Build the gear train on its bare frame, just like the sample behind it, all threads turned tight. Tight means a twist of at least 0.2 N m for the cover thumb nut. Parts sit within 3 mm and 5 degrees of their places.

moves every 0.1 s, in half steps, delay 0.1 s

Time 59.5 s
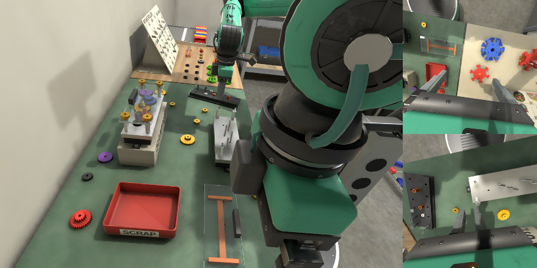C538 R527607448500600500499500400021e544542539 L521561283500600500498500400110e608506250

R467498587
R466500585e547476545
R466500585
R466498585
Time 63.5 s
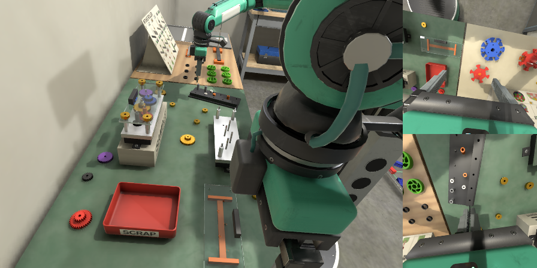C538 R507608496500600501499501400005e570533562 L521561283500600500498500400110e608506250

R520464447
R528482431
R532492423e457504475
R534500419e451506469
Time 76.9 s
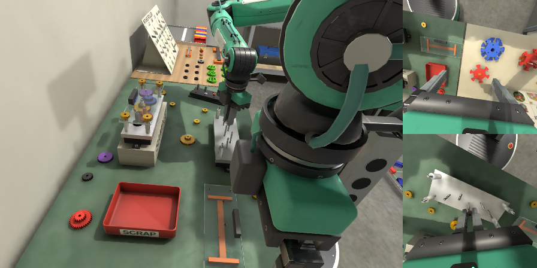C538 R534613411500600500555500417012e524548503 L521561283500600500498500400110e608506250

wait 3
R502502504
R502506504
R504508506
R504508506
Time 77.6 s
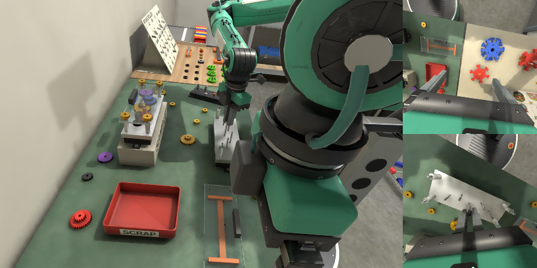C538 R534614412500600500555500417012e525549504 L521561283500600500498500400110e608506250

R502504504
hold
hold
hold
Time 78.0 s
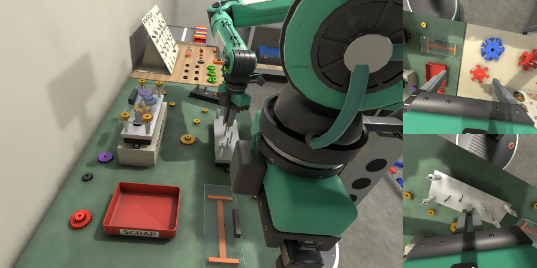C538 R534615412500600500555500417012e525549504 L521561283500600500498500400110e608506250

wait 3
R502500504
R502504504
R504506504
R502506502
R502506502
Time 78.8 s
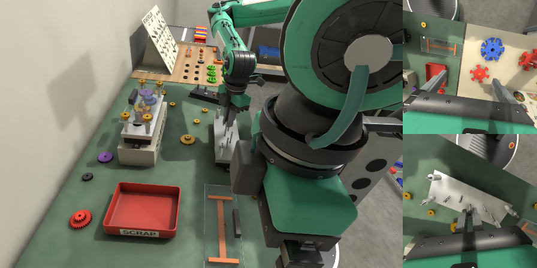C538 R534616413500600500555500417012e525550505 L521561283500600500498500400110e608506250

R502508502
R502508502
Re498494496
hold
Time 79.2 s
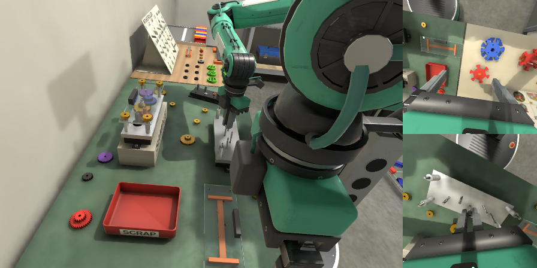C538 R534618413500600500555500417012e526551505 L521561283500600500498500400110e608506250

hold
hold
R500504502
R502510504
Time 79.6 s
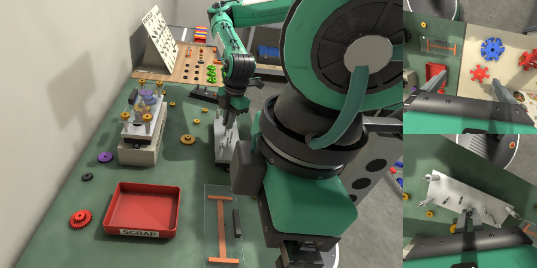C538 R534618413500600500555500417012e525550504 L521561283500600500498500400110e608506250

R504518504
R504522502
R504524500
R502524500
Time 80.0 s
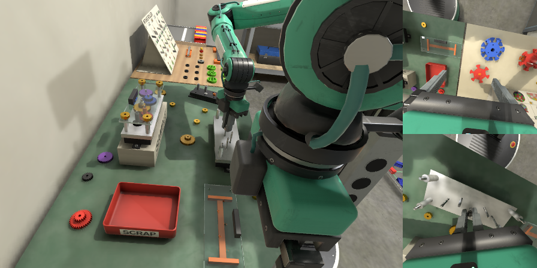C538 R534621413500600500555500417012e526552504 L521561283500600500498500400110e608506250

R502520502
R502514504
R502510504
R502508504
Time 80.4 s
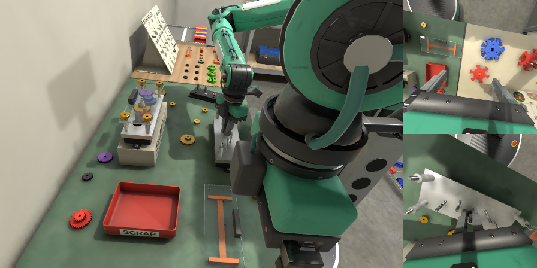C538 R534626413500600500556500417012e527554504 L521561283500600500498500400110e608506250

hold
R502502504
hold
hold
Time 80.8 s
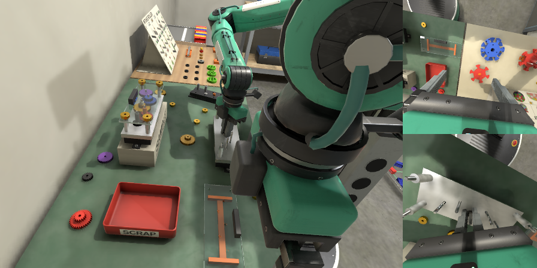C538 R534627413500600500555499417012e527555504 L521561283500600500498500400110e608506250

R502498504502500500515
R502498504502500500510
hold
hold
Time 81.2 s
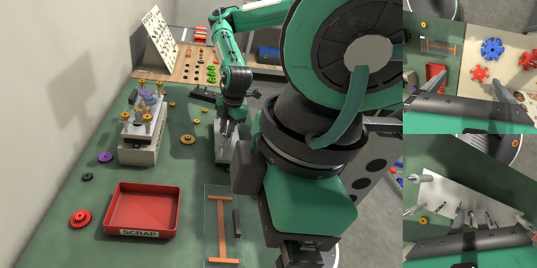C538 R534627413500600500555500417022e527555504 L521561283500600500498500400110e608506250

hold
hold
R502482502
R502462502
R502444502
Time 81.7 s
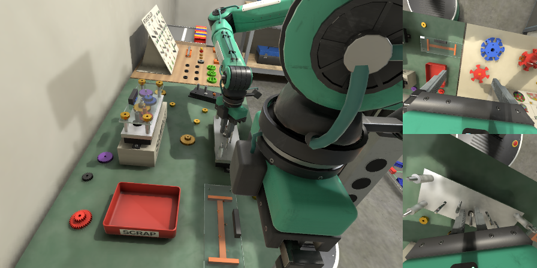C538 R534626413500600501556500417022e527554504 L521561283500600500498500400110e608506250

R504434502
R504428510500502500500e490460510
R507432522500506500500e497460522
R509456548500516500500e511474548
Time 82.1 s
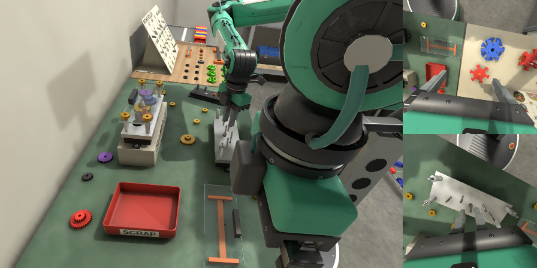C538 R535613414500600500555500417022e525548505 L521561283500600500498500400110e608506250

R512482576500524500504e528488573
R513500590500528500500
R513506594500530500497
R513508596500530500500
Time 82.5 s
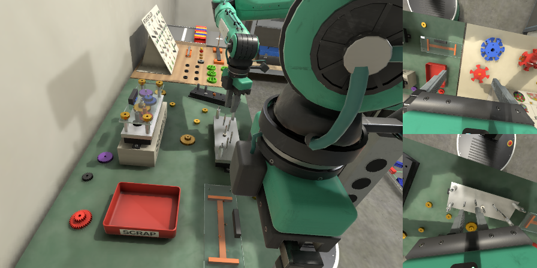C538 R536607427500600500542500409026e530544520 L521561283500600500498500400110e608506250

R515508600500530500500
R515506600500530500500e573486590
R515506598500530500500e576482584
R515502594502530500500e578480578
